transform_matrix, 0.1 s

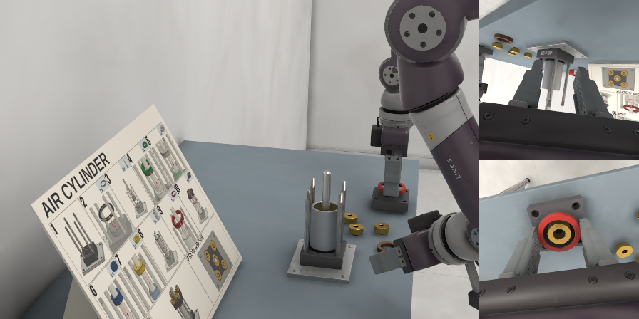R 425 -289 48, -1 0 -100, -15 99 0, 53. L 350 89 80, 66 -48 -58, 59 81 0, 42. Base. Camera 173 1162 633, 34 -87 -35, -93 -37 1
right matrix: -0.989 -0.147 -0.005 0.425 -0.147 0.989 0.004 -0.289 0.004 0.005 -1.000 0.048; gripper: 0.053
left matrix: -0.467 0.591 0.658 0.350 0.340 0.807 -0.483 0.089 -0.816 -0.002 -0.578 0.080; gripper: 0.042
base: 0.000 0.000 0.000

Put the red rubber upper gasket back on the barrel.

right matrix: -0.989 -0.146 -0.007 0.427 -0.146 0.989 0.004 -0.283 0.006 0.005 -1.000 0.094; gripper: 0.043
